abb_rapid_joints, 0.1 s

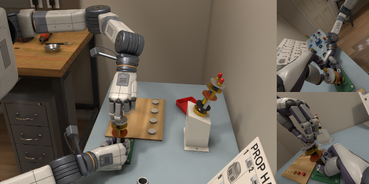R joints 21 50 -40 106 94 -16 27, 539 -106 864, 5 93 -36, 99 -1 12, 7, tips 22 31 124, 17 63 125, 6 43 72, -10 40 64, -21 39 58. L joints 93 11 -89 75 112 -59 -33, 541 -117 966, 0 -1 -100, 5 100 -1, 16, tips 14 -31 124, 23 -62 126, 7 -62 126, -10 -43 56, -22 -42 51. Torso joints 629. Base. Camera 677 -840 1475, -9 86 -50, 99 11 1
T_ROB_R: MoveAbsJ [21.0,49.9,-40.0,106.3,94.2,-16.4,27.2], vmax, fine, tool0;
T_ROB_R: g_MoveTo 7.3;
T_ROB_R: Set_thumb [22.1,30.9,123.6];
T_ROB_R: Set_index [16.9,63.1,125.0];
T_ROB_R: Set_middle [5.8,43.4,72.1];
T_ROB_R: Set_ring [-10.1,40.0,64.5];
T_ROB_R: Set_little [-21.1,38.9,58.2];
T_ROB_L: MoveAbsJ [93.1,10.7,-89.5,75.1,112.3,-59.2,-33.2], vmax, fine, tool0;
T_ROB_L: g_MoveTo 16.1;
T_ROB_L: Set_thumb [14.3,-30.9,124.3];
T_ROB_L: Set_index [23.1,-62.1,126.5];
T_ROB_L: Set_middle [6.9,-61.8,125.5];
T_ROB_L: Set_ring [-9.9,-43.0,55.9];
T_ROB_L: Set_little [-22.0,-42.0,50.5];
Set_torso [628.9];
Set_base [0.0,0.0,0.0];

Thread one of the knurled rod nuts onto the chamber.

T_ROB_R: MoveAbsJ [21.0,49.5,-40.8,105.3,93.6,-17.0,27.1], vmax, fine, tool0;
T_ROB_R: g_MoveTo 8.3;
T_ROB_R: Set_thumb [14.8,29.6,123.9];
T_ROB_R: Set_index [15.0,63.4,125.1];
T_ROB_R: Set_middle [6.2,43.4,71.9];
T_ROB_R: Set_ring [-10.3,40.2,64.3];
T_ROB_R: Set_little [-21.0,39.3,57.6];
T_ROB_L: MoveAbsJ [100.5,13.2,-99.3,85.6,100.8,-46.1,0.5], vmax, fine, tool0;
T_ROB_L: g_MoveTo 15.8;
T_ROB_L: Set_thumb [14.4,-30.8,124.4];
T_ROB_L: Set_index [22.9,-61.8,126.4];
T_ROB_L: Set_middle [6.9,-61.9,125.5];
T_ROB_L: Set_ring [-10.0,-43.2,55.9];
T_ROB_L: Set_little [-21.3,-41.1,50.9];
Set_base [-0.1,0.1,0.0];
